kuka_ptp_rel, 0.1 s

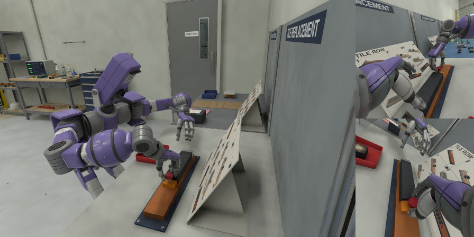R joints 128 31 -79 74 112 -74 -41, 598 -59 81, 0 0 -100, 14 99 0, 33, tips 15 23 124, 24 70 126, 6 70 126, -10 41 66. L joints 113 73 -63 128 78 -43 46, 514 136 138, 20 -50 -85, -88 29 -38, 86, tips 15 4 124, 24 -97 126, 7 -97 125, -10 -40 66. Torso joints 287. Base. Camera 1081 -535 561, -62 70 -35, 76 65 -5

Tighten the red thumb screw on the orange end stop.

R: PTP_REL {A1 -0.26, A2 -1.65, A3 0.86, A4 -3.27, A5 0.95, A6 -3.23, A7 -5.67}
R: GRIP(23.4)
L: PTP_REL {A1 0.04, A2 -0.06, A3 0.01, A4 0.05, A5 -0.11, A6 -0.09, A7 0.14}
